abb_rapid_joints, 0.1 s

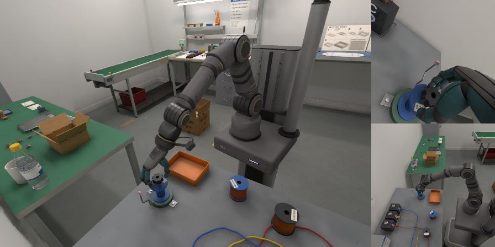R joints 8 18 6 105 -17 23 23, 551 -30 92, -2 1 -100, 98 -21 -2, 41, tips 13 12 104, 20 65 105, 5 66 105. Torso joints 512. Base. Camera 758 351 539, -58 -64 -51, -70 71 -8
MoveAbsJ [8.5,17.5,5.8,105.4,-17.1,22.7,22.8], vmax, fine, tool0;
g_MoveTo 41.0;
Set_thumb [13.2,12.0,103.8];
Set_index [19.9,65.4,105.1];
Set_middle [5.4,65.8,104.8];
Set_torso [511.8];
Set_base [0.0,0.0,0.0];

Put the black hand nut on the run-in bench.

MoveAbsJ [-15.6,21.9,-13.1,99.2,-35.8,39.7,73.5], vmax, fine, tool0;
g_MoveTo 40.9;
Set_thumb [13.1,12.3,103.8];
Set_index [19.9,65.6,105.1];
Set_middle [5.4,65.0,104.7];
Set_base [-0.2,-0.1,0.0];
